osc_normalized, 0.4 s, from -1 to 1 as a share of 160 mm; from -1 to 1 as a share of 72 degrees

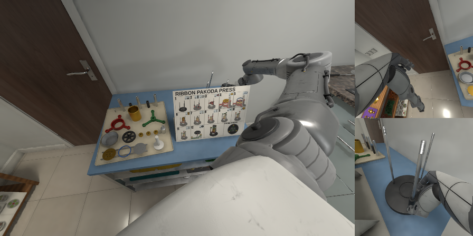R 477 -693 69, -7 44 -90, 100 8 -4, 22, tips 14 24 134, 16 76 135, 7 47 75, -11 45 67. L 583 313 465, 0 0 -100, -100 0 0, 104, tips 9 10 133, 25 -112 135, 7 -113 135, -11 -113 131. Base. Head -35 50. Camera 117 -46 643, 52 -36 -77, -57 -82 0

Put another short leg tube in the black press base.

[-0.002, -0.001, 0.180, 0.000, 0.000, 0.000, 0.62, 0.002, 0.011, -0.001, 0.002, -0.006, 0.001, 0.000, -0.001, 0.010, 0.000, -0.002, 0.007, 0.000, 0.000, 0.000, 0.000, 0.000, 0.000, -1.00, 0.000, 0.000, 0.000, 0.000, 0.000, 0.000, 0.000, 0.000, 0.000, 0.000, 0.000, 0.000, 0.000, 0.000, 0.000, 0.000, 0.000]
